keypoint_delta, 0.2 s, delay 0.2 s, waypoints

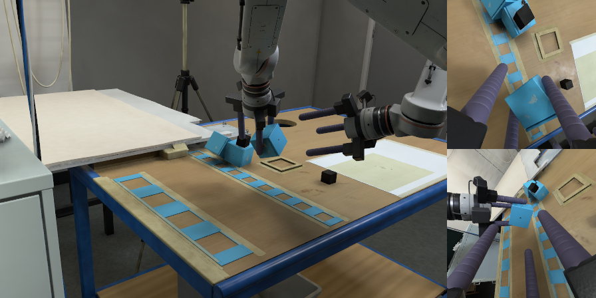R 217 267 927, -75 35 56, 61 6 79, 81. L 97 310 1006, 10 90 41, 82 -31 48, 71. Camera 435, 1 32 95, 100 -3 0

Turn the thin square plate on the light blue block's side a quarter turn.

R461521519500498506503499503 L500499500488506491513496507
